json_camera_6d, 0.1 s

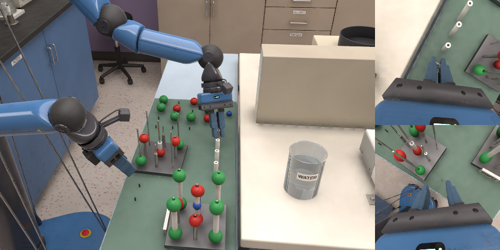R -158 101 956, 42 55 72, 57 46 -68, 41. L 92 23 1120, 11 99 12, -98 13 -16, 11. Base. Camera 714, -2 -82 -57
{"right": {"position": [-0.158, 0.101, 0.956], "rotation": [0.707, -0.698, 0.117, 0.568, 0.461, -0.682], "gripper": 0.041}, "left": {"position": [0.092, 0.023, 1.120], "rotation": [0.175, 0.102, -0.979, -0.978, 0.132, -0.161], "gripper": 0.011}, "base": [0.000, 0.000, 0.000]}

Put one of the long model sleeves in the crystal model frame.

{"right": {"position": [-0.159, 0.101, 0.956], "rotation": [0.707, -0.698, 0.117, 0.568, 0.461, -0.682], "gripper": 0.041}, "left": {"position": [0.091, 0.024, 1.121], "rotation": [0.175, 0.102, -0.979, -0.978, 0.133, -0.161], "gripper": 0.007}, "base": [0.000, 0.000, 0.000]}
